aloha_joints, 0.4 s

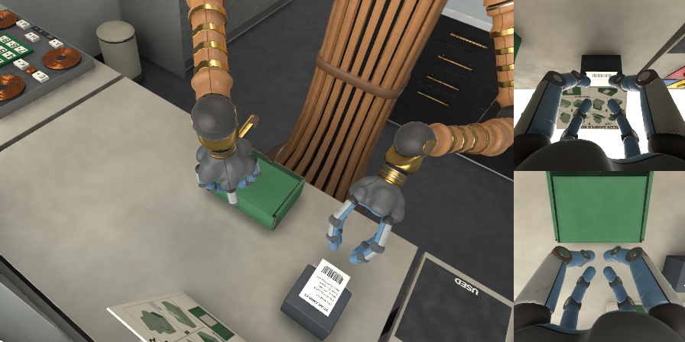R joints 5 86 -112 49 111 -81 -5, 782 -3 161, -24 0 -97, 68 71 -17, 30, tips 0 -25 179, 24 0 179, 0 25 179, -24 0 179. L joints 75 42 -95 114 20 -69 -9, 743 303 137, 67 -2 -74, -51 72 -48, 52, tips 0 37 178, 35 0 177, 0 -35 178, -36 0 178. Torso joints 514. Base. Camera 1215 288 871, -56 -29 -78, -56 82 10
[1.305, 0.736, -1.658, 1.985, 0.347, -1.197, -0.165, 0.27, 0.000, 0.037, 0.178, 0.035, 0.000, 0.177, 0.000, -0.035, 0.178, -0.036, 0.000, 0.178, 0.085, 1.502, -1.956, 0.849, 1.943, -1.418, -0.091, 0.15, 0.000, -0.025, 0.179, 0.024, 0.000, 0.179, 0.000, 0.025, 0.179, -0.024, 0.000, 0.179, 0.514, 0.000, 0.000, 0.000]

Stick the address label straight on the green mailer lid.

[1.312, 0.688, -1.704, 1.867, 0.261, -1.043, -0.163, 0.25, 0.000, 0.034, 0.177, 0.030, 0.000, 0.176, 0.000, -0.030, 0.176, -0.031, 0.000, 0.176, 0.083, 1.500, -1.956, 0.845, 1.943, -1.419, -0.093, 0.15, 0.000, -0.024, 0.179, 0.025, 0.000, 0.179, 0.000, 0.024, 0.179, -0.025, 0.000, 0.179, 0.515, 0.000, 0.000, 0.000]
